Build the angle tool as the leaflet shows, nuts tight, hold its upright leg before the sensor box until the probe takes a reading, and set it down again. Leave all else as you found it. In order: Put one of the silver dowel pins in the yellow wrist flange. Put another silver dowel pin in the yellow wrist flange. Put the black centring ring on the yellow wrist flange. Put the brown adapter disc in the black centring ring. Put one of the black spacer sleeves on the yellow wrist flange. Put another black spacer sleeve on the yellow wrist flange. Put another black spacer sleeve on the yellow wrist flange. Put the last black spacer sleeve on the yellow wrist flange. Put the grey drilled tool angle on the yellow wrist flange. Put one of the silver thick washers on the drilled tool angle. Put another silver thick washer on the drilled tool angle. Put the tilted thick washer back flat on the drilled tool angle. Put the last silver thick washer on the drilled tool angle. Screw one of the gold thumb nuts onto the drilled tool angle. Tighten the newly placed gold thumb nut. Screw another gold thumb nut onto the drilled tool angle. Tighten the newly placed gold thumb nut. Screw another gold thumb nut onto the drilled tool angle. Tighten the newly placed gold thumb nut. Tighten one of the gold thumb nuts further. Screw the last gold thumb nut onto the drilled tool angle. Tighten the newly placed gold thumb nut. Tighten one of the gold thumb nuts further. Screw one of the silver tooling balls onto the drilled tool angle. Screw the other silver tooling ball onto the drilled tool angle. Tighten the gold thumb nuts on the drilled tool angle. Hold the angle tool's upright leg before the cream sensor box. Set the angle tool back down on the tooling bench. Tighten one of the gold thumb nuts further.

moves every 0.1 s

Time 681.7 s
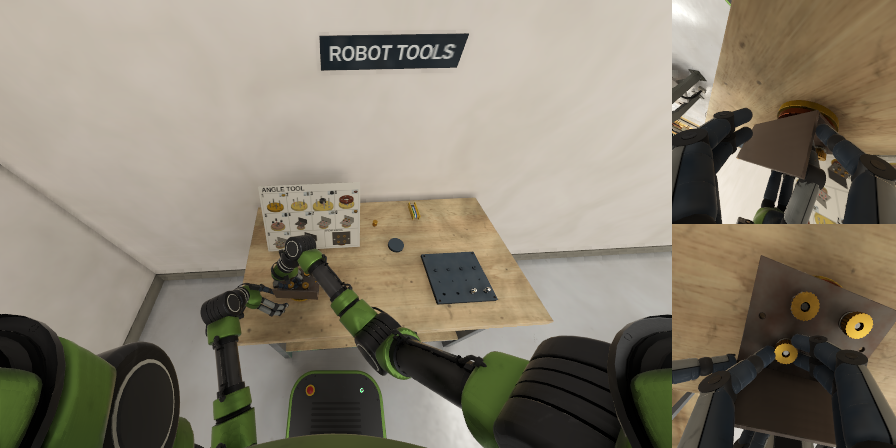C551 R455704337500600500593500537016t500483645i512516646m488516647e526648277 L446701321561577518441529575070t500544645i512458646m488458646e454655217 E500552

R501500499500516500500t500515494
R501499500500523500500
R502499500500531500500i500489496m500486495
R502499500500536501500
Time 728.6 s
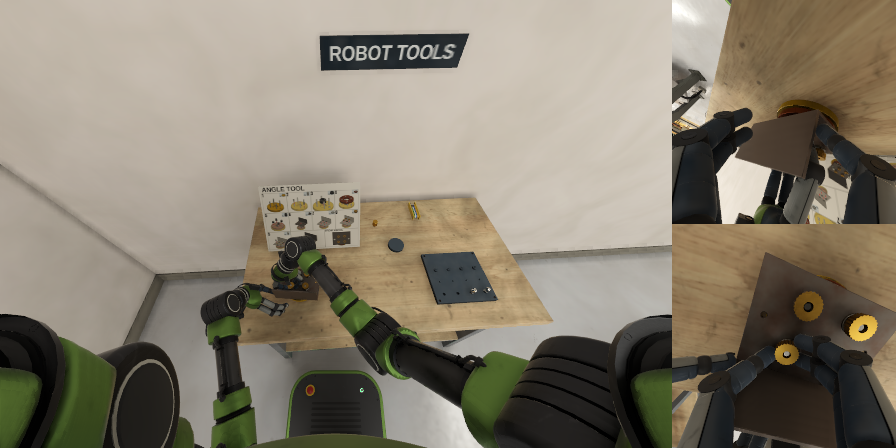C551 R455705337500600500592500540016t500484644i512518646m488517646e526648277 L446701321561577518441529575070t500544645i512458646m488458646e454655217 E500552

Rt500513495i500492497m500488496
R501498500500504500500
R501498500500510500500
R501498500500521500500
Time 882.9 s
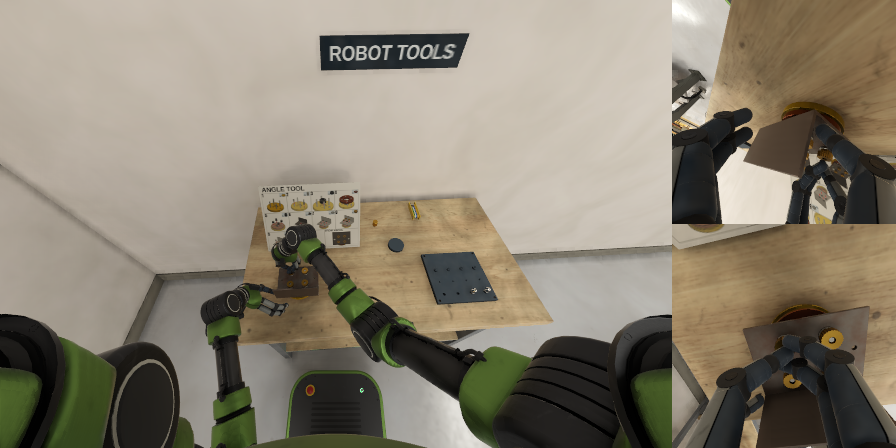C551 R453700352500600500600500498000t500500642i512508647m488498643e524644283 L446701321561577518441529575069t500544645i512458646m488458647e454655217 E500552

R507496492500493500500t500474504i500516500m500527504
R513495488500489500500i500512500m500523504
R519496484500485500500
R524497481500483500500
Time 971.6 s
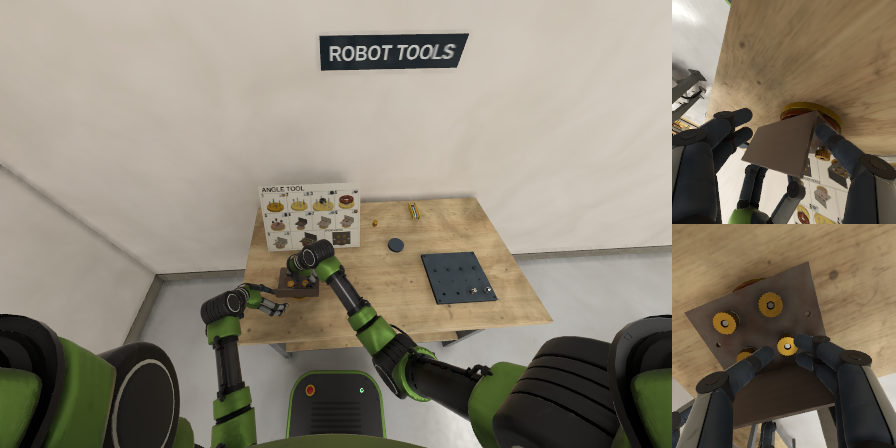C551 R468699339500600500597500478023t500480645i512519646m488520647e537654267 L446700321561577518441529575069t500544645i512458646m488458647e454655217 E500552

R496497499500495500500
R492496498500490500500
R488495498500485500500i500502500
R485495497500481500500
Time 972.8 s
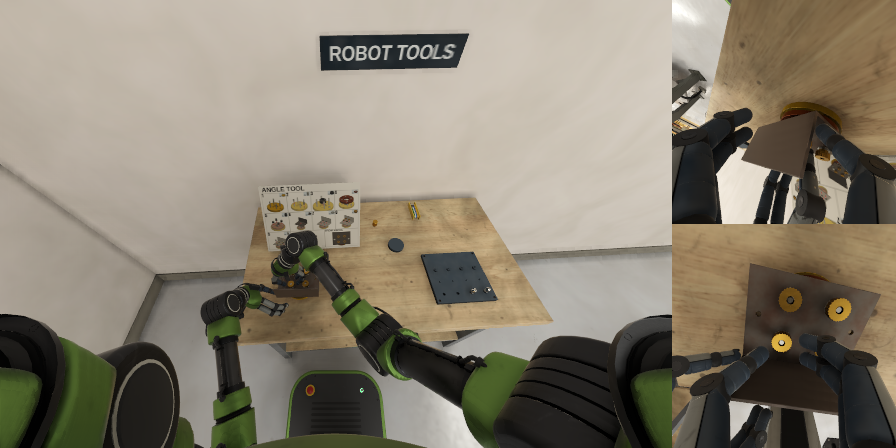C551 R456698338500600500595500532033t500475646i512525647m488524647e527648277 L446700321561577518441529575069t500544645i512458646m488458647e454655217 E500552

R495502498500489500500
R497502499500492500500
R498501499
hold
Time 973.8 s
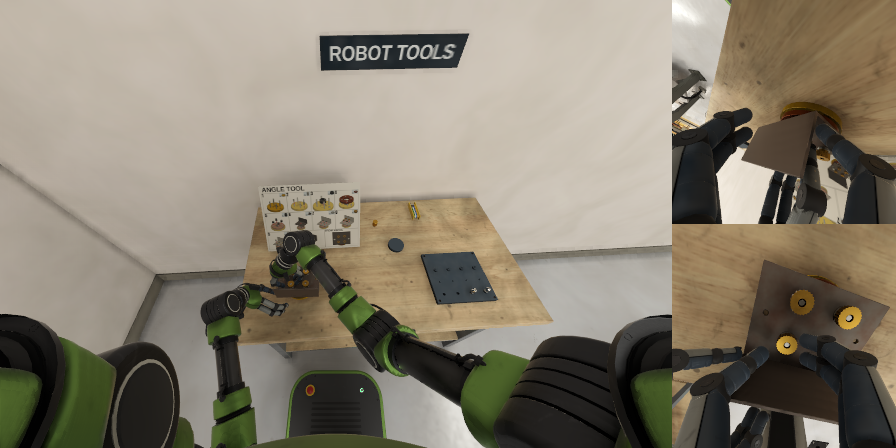C551 R454699338500600500591500542033t500475646i512525647m488524647e525647279 L446701321561577518441529575069t500544645i512458646m488458647e454655217 E500552

R502509499
R501512500
R501513500
R501511500
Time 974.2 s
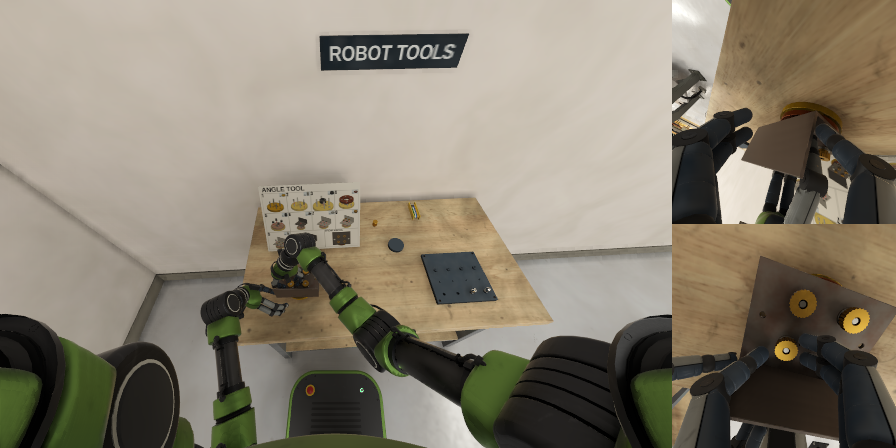C551 R455703338500600500591500542033t500475646i512525647m488524647e525647278 L446700321561577518441529575069t500544645i512458647m488458647e454655217 E500552

R501508500
hold
R501502499
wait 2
Rm500501500
hold
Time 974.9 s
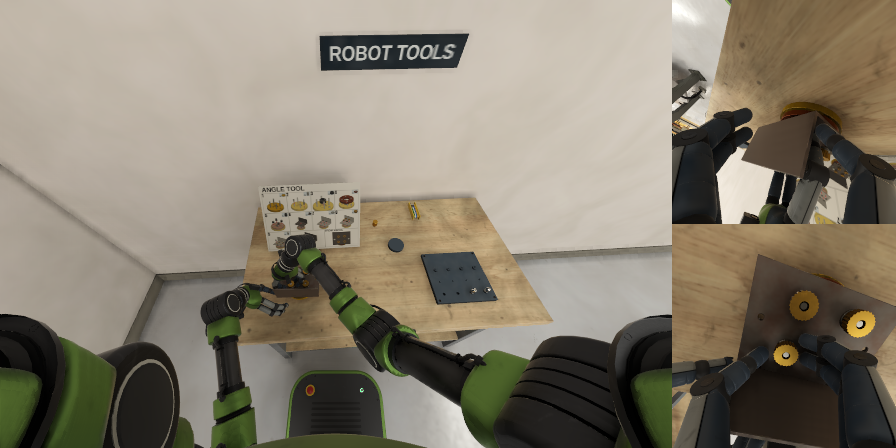C551 R455705338501600500591499542033t500475646i512525647m488524647e525647279 L446701321561577518441529575069t500544645i512458646m488458647e454655217 E500552

hold
hold
R502500498
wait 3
Rt500506500i500495500m500495500
hold
Rt500506500i500495500m500495500
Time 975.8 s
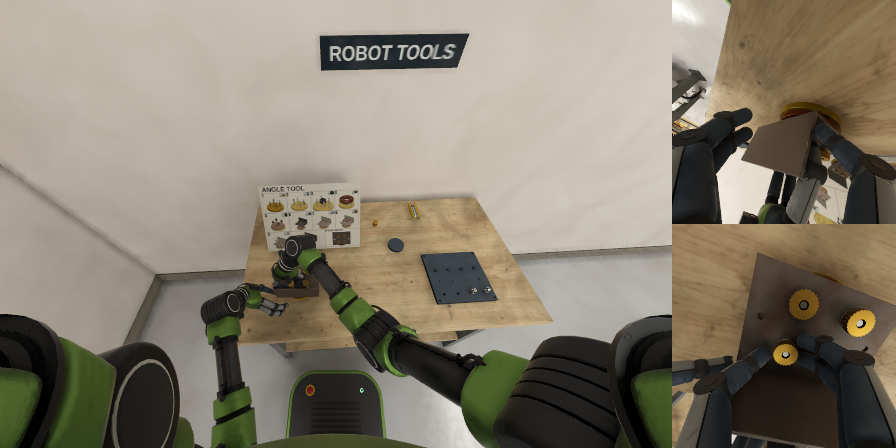C551 R455705338501600500591499542026t500479646i512522647m488521647e526647278 L446701321561577518441529575069t500544645i512458646m488458647e454655217 E500552

Rt500506500i500495500m500495500
Rt500506500i500495500m500495500
Rt500506500i500494500m500495500
R501500499500503500500t500506500i500494500m500495500
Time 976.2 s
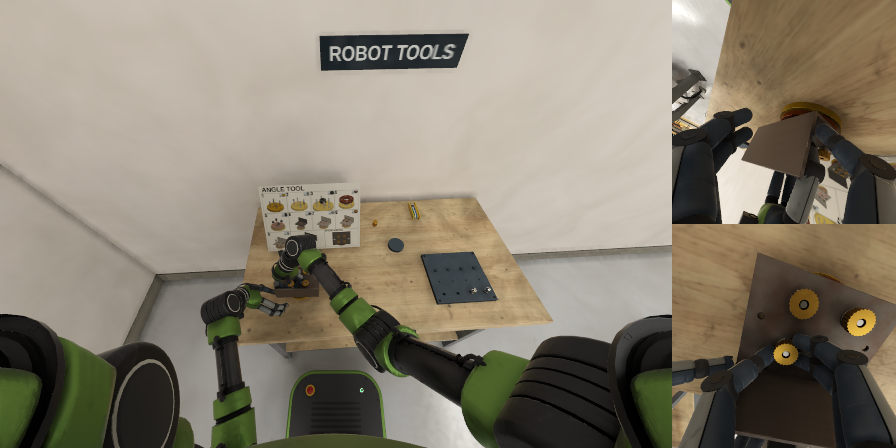C551 R455705338500600500591500542015t500484646i512517647m488516647e526647278 L446701321561577518441529575069t500544645i512458646m488458647e454655217 E500552

R500500499500507500500t500504500i500494500m500494500
R501500499500511500500t500501499i500499499m500494499
R501501499500514500500t500504498i500496498m500498499
R501501499500516500500t500515494i500488496m500491496
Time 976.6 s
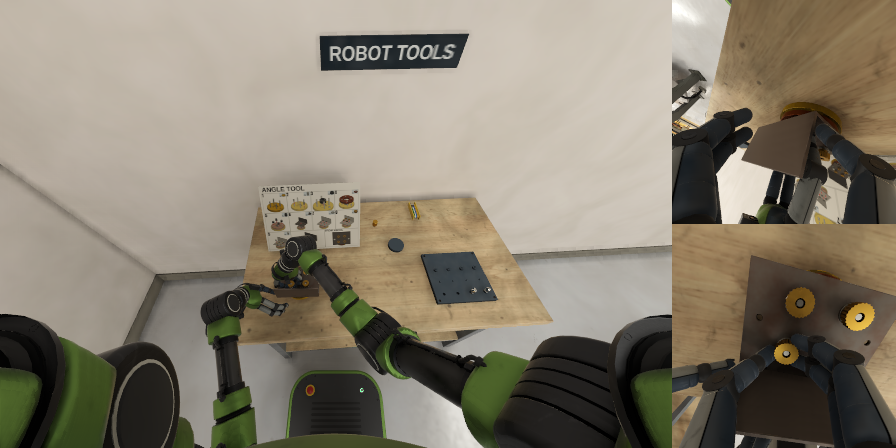C551 R455705338500600500594500534012t500484646i512516647m488512647e527648277 L446701321561577518441529575069t500544645i512458646m488458647e454655218 E500552

R501501500500517500500t500525488i500480492m500484492
R502502500500517500500t500531483i500474488m500478489
R502503501500517500500
R502503501500514500500t500527485
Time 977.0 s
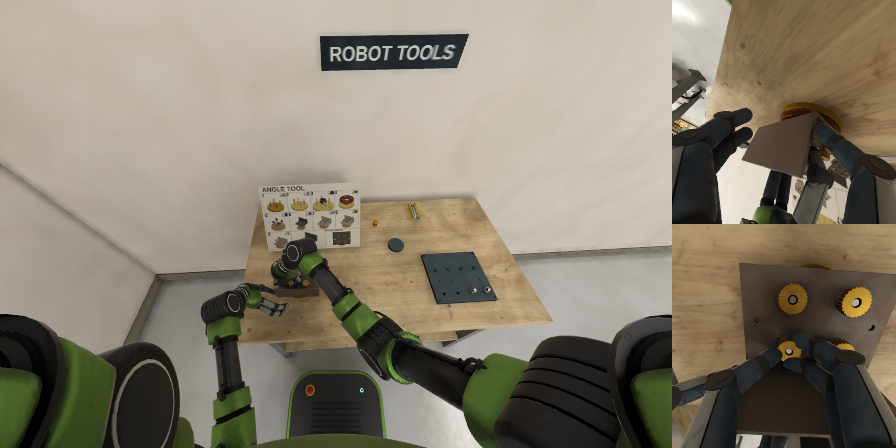C551 R454704338500600501599500516002t500491643i512518648m488502642e528649275 L446701322561577518441529575069t500544645i512458646m488458647e454655218 E500552

Rm500489494
R505504499t500520488m500499499
Rt500509495i500487494m500501501
Rt500507497m500500501
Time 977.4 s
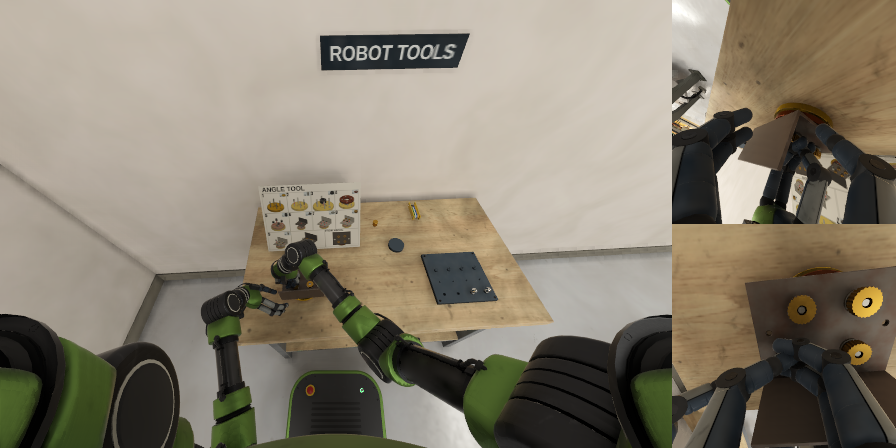C551 R454705338500600500600500509000t500506636i512497640m488492637e529650274 L447701321561577518441529575069t500544645i512458646m488458647e454655217 E500552

hold
Rt500507496m500499500
Ri500494497
hold
R503500499
R502497499
R502493498
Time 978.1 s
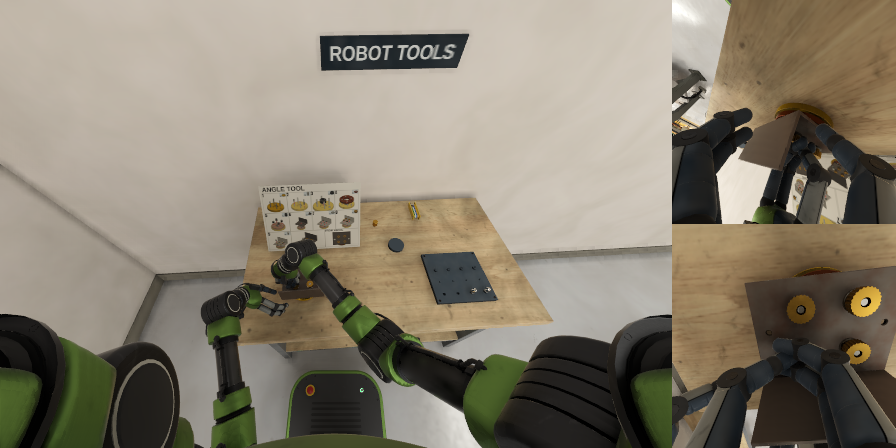C551 R454704338500600500600500508000t500506637i512497640m488493638e529650274 L447701321561577518441529575069t500544645i512458646m488458647e454655217 E500552

R502488498
R502485498
R502484498
R502487499t500510495i500491496m500496499
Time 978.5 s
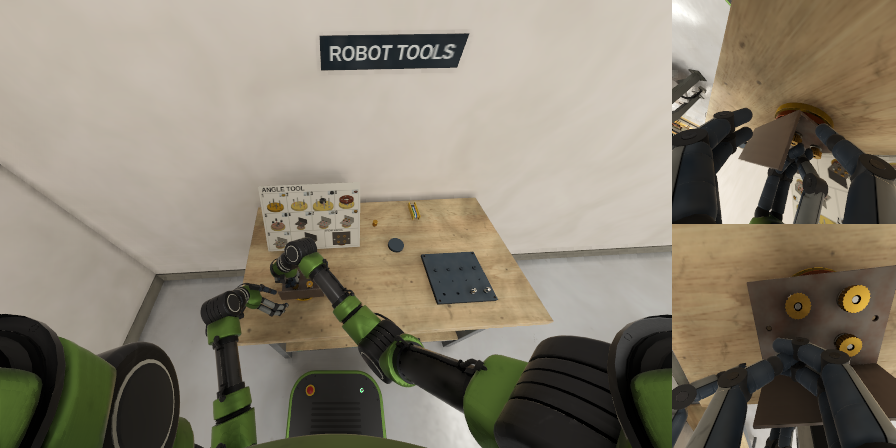C551 R455701338500600500600500509000t500507636i512497640m488493638e528650274 L446700321561577518441529575069t500544645i512458646m488458647e454655217 E500552

hold
Rt500509495
Rt500509494i500490495m500494497
Rt500509494m500494497
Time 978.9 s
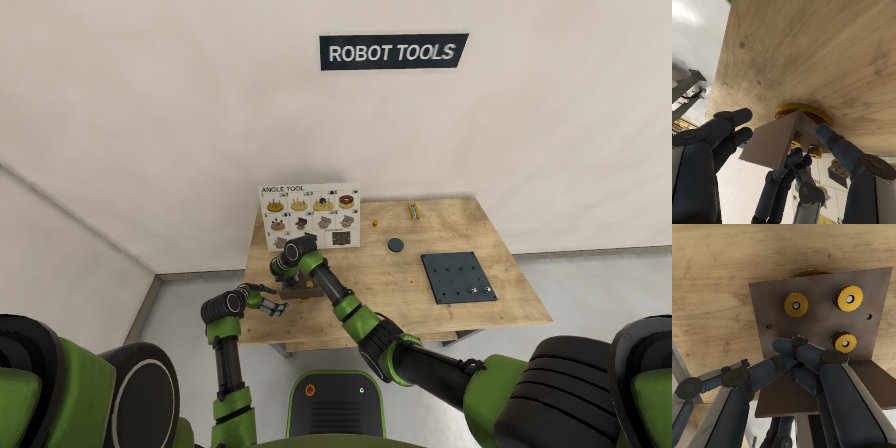C551 R455699338500600500600500509000t500509636i512496641m488492639e528650274 L446701321561577518441529575069t500544645i512458646m488458647e454655217 E500552

Ri500490495
R503498498t500505496i500494497m500498499
R506496497t500490504i500508502m500512504
R509495497t500474508i500522505m500522507
R511495498t500469509i500527506m500527507
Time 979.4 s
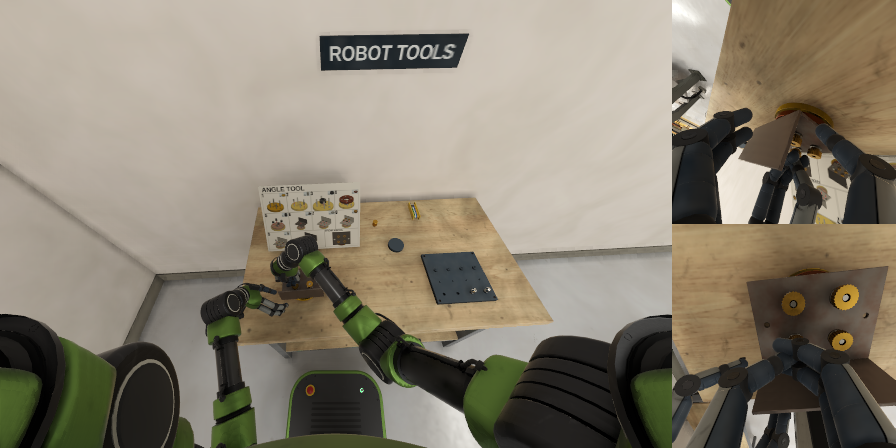C551 R456698337500600500600500509000t500506637i512497640m488496640e529650273 L446700321561577518441529575069t500544645i512458646m488458647e454655217 E500552

R512497499t500469508i500525506m500524506
R512499499i500525507m500526507
R510501499m500518504
R507501499
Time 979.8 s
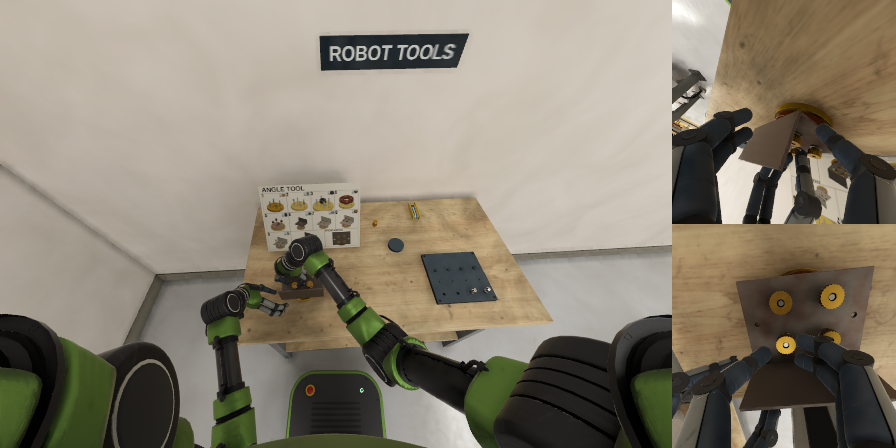C551 R459698337500600500600500509025t500478645i512521646m488519646e531651272 L446700321561577518441529575069t500544645i512458646m488458647e454655217 E500552

hold
hold
R501500499i500501500
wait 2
R500500498
R499501497
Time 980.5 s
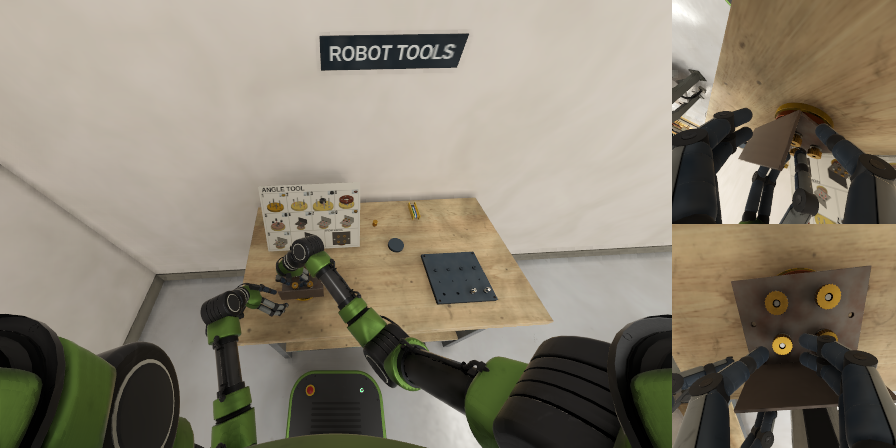C551 R460698337500600500600500509032t500475645i512524647m488524647e532651272 L446700321561577518441529575069t500544645i512458646m488458647e454655217 E500552

R498503497
R498505497
R498507498
R499509498
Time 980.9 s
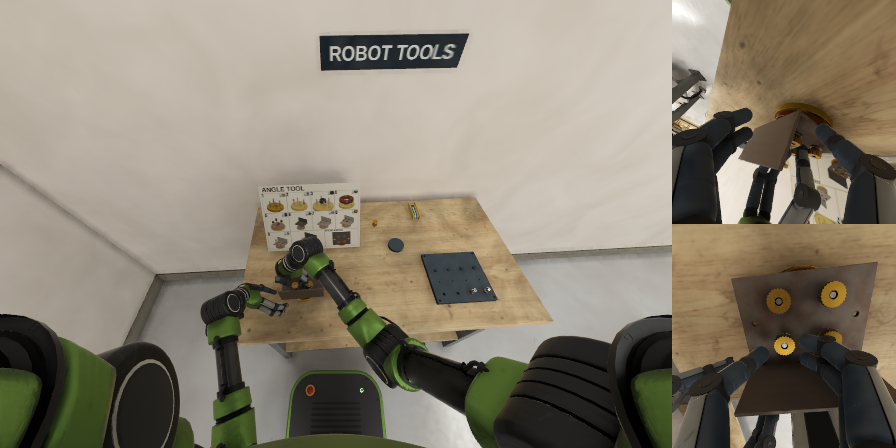C551 R459700337500600500600500509032t500475645i512524647m488524647e531651272 L446700321561577518441529575069t500544645i512458646m488458647e454655217 E500552

R500511498
R501511498
R501510498
R501507498
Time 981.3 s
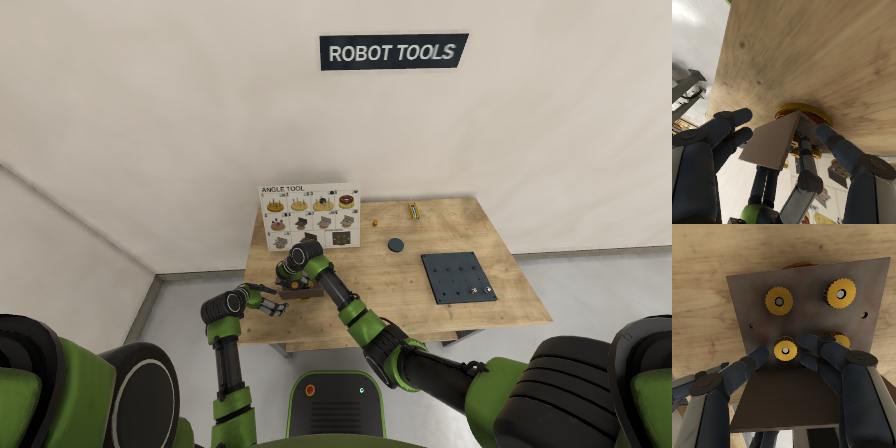C551 R459703336500600500600500509032t500475645i512524647m488524647e531652271 L446700321561577518441529575069t500544645i512458646m488458647e454655217 E500552

hold
hold
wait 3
R500500500
hold
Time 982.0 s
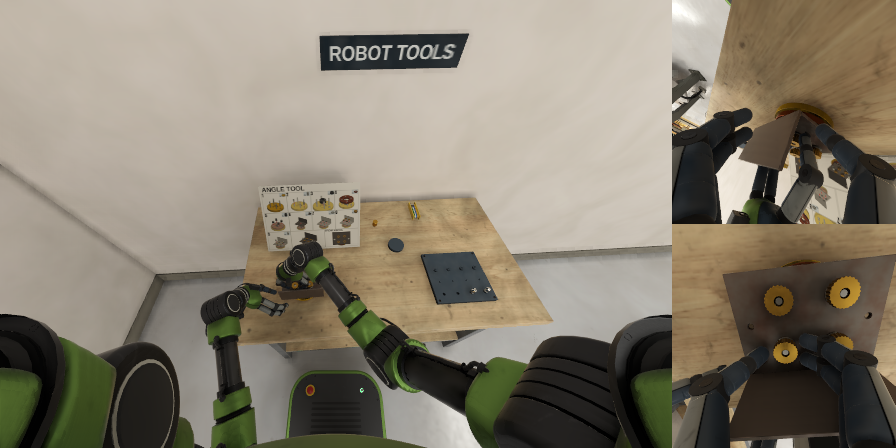C551 R459705336500600500600500509032t500475645i512524647m488524647e532652271 L446700321561577518441529575069t500544645i512458646m488458647e454655217 E500552

hold
R500500500
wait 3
Rt500503501i500496500m500496500
Rt500504501i500495500m500495500
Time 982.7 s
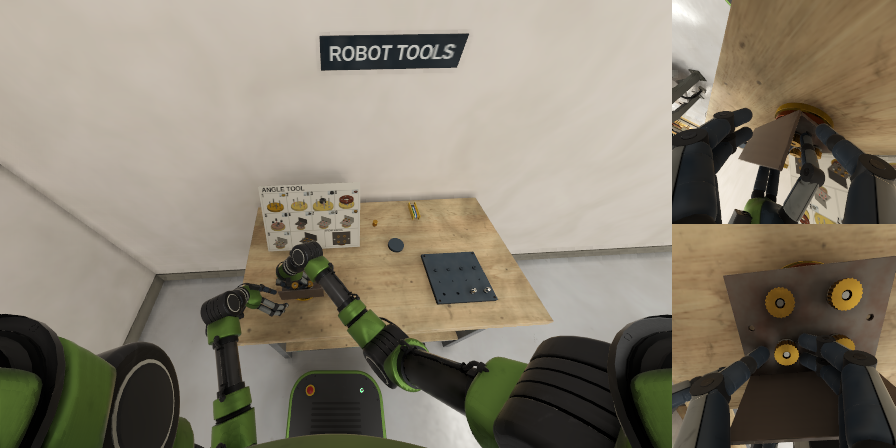C551 R459705337500600500600500509029t500476646i512523647m488523647e531651271 L446700321561577518441529575069t500544645i512458646m488458647e454655217 E500552

Rt500504500i500495500m500495500
Rt500506500i500495500m500495500
Rt500506500i500495500m500495500
Rt500505500i500499500m500495500
